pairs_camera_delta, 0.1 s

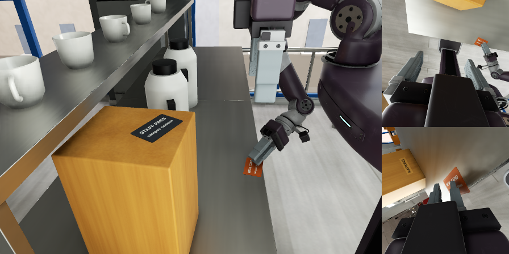R 202 97 828, -68 73 -10, 49 55 68, 22. L 108 -73 409, 4 86 51, 12 -51 85, 94. Camera 546, -4 -86 -52

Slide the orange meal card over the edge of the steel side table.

R: position x=-15 y=+6 z=-3 rotation rx=+0.1 ry=+0.1 rz=-0.2 | L: position x=-3 y=+1 z=+0 rotation rx=+0.1 ry=+0.1 rz=-0.1
